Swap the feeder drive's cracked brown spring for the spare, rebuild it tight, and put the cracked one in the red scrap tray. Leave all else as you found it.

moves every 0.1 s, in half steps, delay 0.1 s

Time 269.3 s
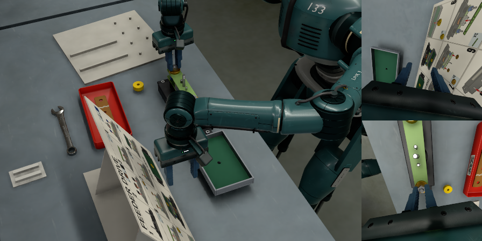C544 R489758575500600500403500474016e493691649 L495746457500600500407500463050e569691451

R499500496500624500500
R499500496500622500500e501494496
R499500496500624500500
R499500496500622500500
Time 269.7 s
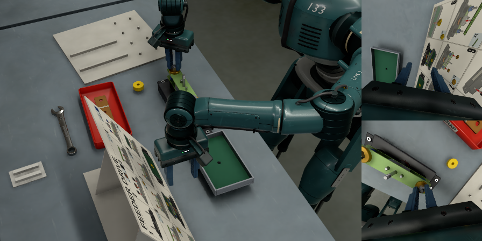C544 R489758575500600500420500559016e493690649 L495747457500600500407500463050e569692451

R499500496500624500500
R497500497502622501500e498490494
R497500497502622501500
R497500497502624501500
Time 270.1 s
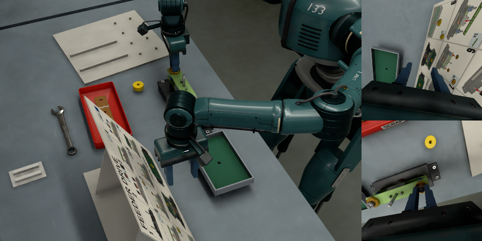C544 R489758575500600500495500600016e493689649 L495746457500600500407500463050e569691451

R498500499500624500500
R498500499500620500500e501498502
R498500499501606502500
R498500499502586501500
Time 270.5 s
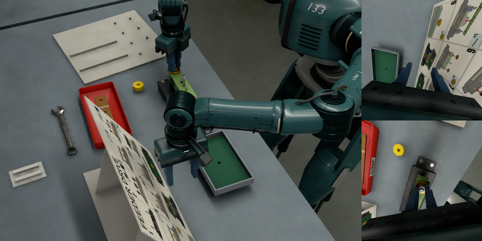C544 R489758575500600500572500569016e493689649 L495746457500600500407500463050e569691451

R498500499502554499500
R498500499500526500515
R498500499500510500510
R500500500500502500500
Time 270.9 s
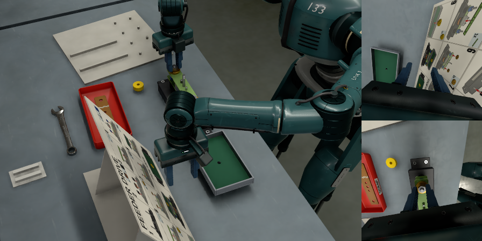C544 R488758575500600500588500548028e493689649 L495747457500600500407500463050e569691451

hold
R501500502500490500500
R500500500500452500500e501496502
R500500500500408500500
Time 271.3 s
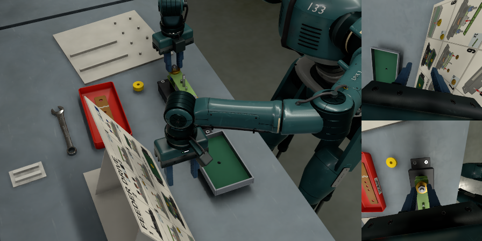C544 R489758575500600500580500560026e493689649 L495747457500600500407500463050e569691451

R500500500500384500500
R500500500498380501500e501500504
R500500500498380499500
R500500500500380500500
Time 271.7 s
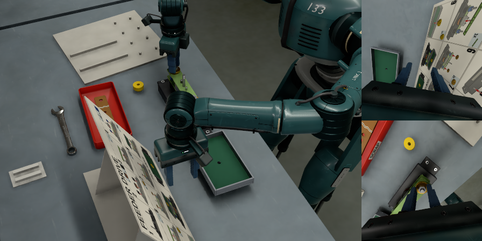C544 R489758575500600500508500600026e493689649 L495746457500600500407500463050e569691451

R500502500500380500500
R500500500498380501500e501500504
R500500500498380499500
R500500500498378501500
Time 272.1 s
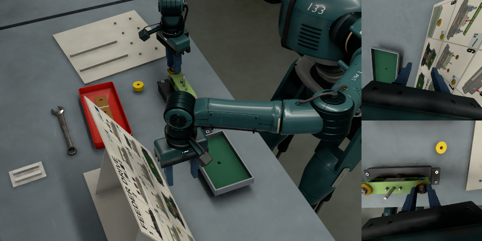C544 R489758575500600500428500570026e493690649 L495746457500600500407500463050e569691451

R500500500500380500500e499500498
R500500500500380500500
R500500500498380501500
R500500500498380499500
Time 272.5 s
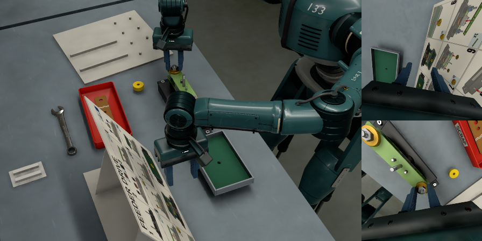C544 R489758575500600500400500490026e493691649 L495747457500600500407500463050e569691451

R500500500500380500500e499496498
R500500500500380500500
R500500500500380500500
R500500500499380498500
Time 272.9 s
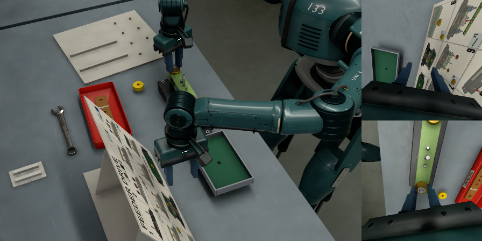C544 R489758575500600500444500417026e493691649 L495746457500600500407500463050e569691451

R500500500498380499500e501502502
R500500500498380501500
R500500500498380501500
R500500500500380500500e499500498
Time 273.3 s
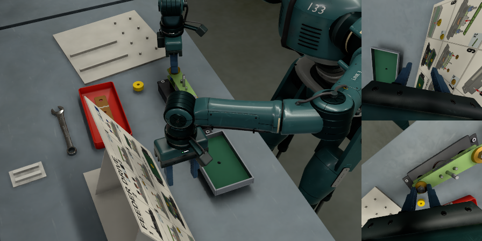C544 R489758575500600500527500404026e493692649 L495746457500600500407500463050e569691451

R498500501500380500500
R500500500500388500474
R500500500500428500500
R500500500500472500500
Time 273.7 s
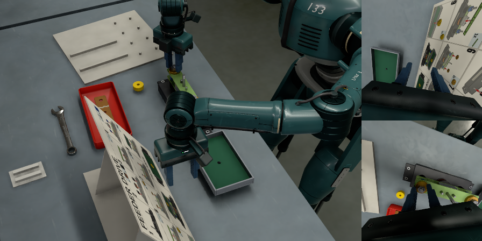C544 R489758575500600500584500447017e493692649 L495746457500600500407500463050e569691451

hold
R500500500500508500500
R500500500500546500500
R500500500500586500500e501496502
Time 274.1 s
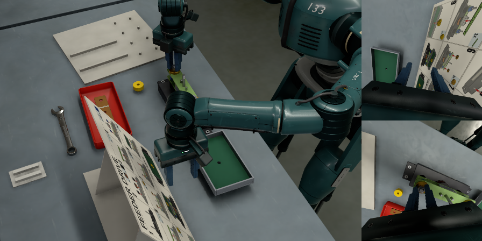C544 R488758575500600500578500438016e493693649 L495746457500600500407500463050e569691451

R500500500500606500500
R500500500500610500500
R502500499502612499500e500496500
R502500499502610499500
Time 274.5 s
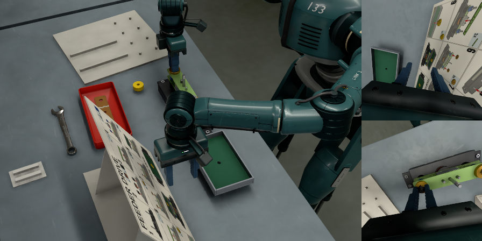C544 R488758575500600500511500401016e493692649 L495747457500600500407500463050e569691451

R502500499502610499500
R501500498500610500500e500496500
R501500498500610500500
R501500498502610499500
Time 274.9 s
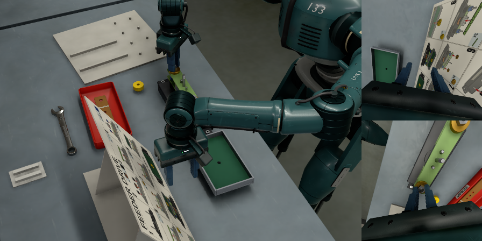C544 R488758575500600500437500423016e493691649 L495746457500600500407500463050e569691451

R501500498502612499500e499494498
R501500496500612500500
R501500496500612500500
R501500496500610500500
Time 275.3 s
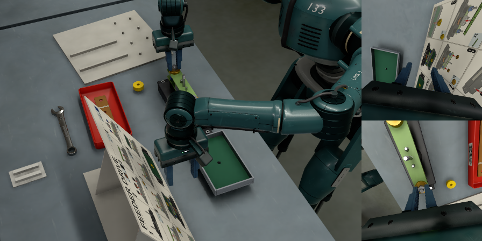C544 R489758575500600500400500493016e493691649 L495746457500600500407500463050e569691451

R499500496500610500500e499496498
R499500496500610500500
R499500496500610500500
R499500496500612500500e500494494
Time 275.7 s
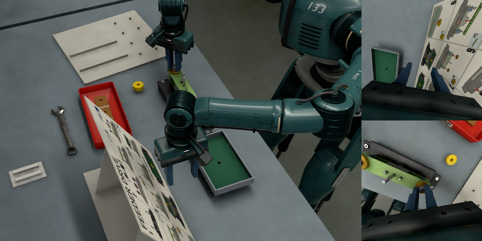C544 R489758575500600500425500566016e493691649 L495746457500600500407500463050e569691451

R497500497502612499500
R497500497502610499500
R497500497501610502500
R497500497501608502500e500496500
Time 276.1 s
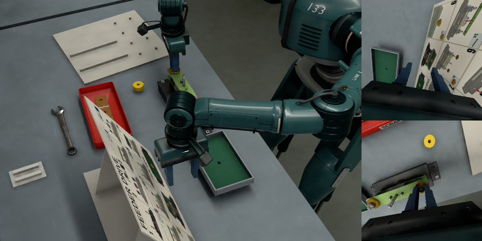C544 R489758575501600500496500600016e493690649 L495746457500600500407500463050e569691451

R497500497501592502500
R498500499501570502500
R498500499500538500500
R498500499500516500500
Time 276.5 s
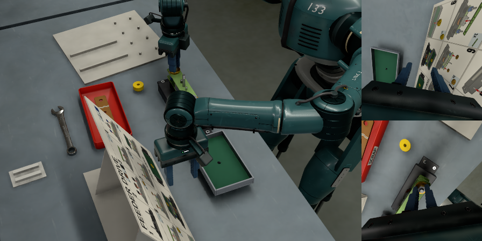C544 R489758575500600500543500590016e493690649 L495746457500600500407500463050e569691451

hold
hold
R498500499498502501514
hold
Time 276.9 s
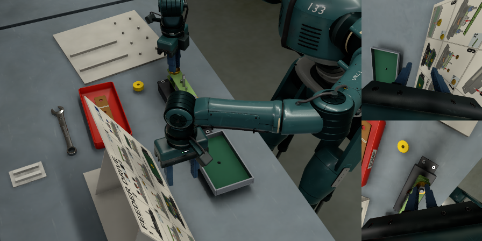C544 R489758575500600500545500589022e493690649 L495746457500600500407500463050e569691451

hold
hold
R500496500500500500494
R500480500500496500500
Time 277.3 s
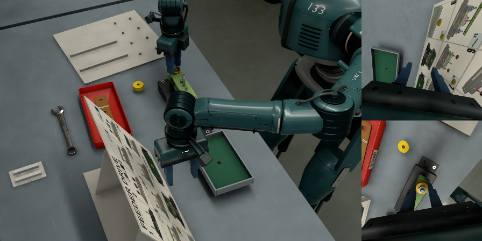C544 R489758575500600500545500589028e493690649 L495746457500600500407500463050e569691451

R503460497500490500500
R513448479500470500500
R525446457500450500500e490468459
R538464432500434500500e481470431
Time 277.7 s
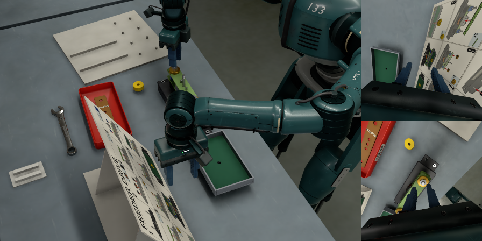C544 R491748571500600500526500596024e492685645 L495746457500600500407500463050e569691451

R549482414500426500500
R555496404500422500500
R555500404499422498500
R555500404499422498500
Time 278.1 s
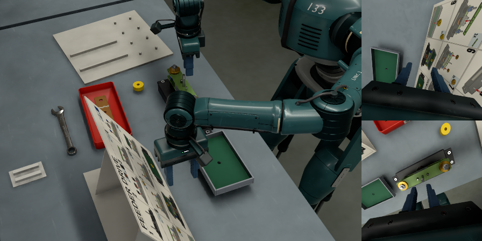C544 R502746552500600501471499596024e488683625 L495746457500600500407500463050e569691451

R556500404498422499500
R557500405498422501500
R555500406498422501500e514502395
R555500404498422499500e522500399
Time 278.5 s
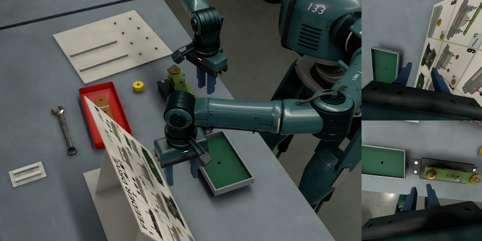C544 R514746531500600501424499565024e489683602 L495746457500600500407500463050e569691451

R555500404498422499500e528508400
R555500406498422499500
R553502407498424499500
R548512417498430501500
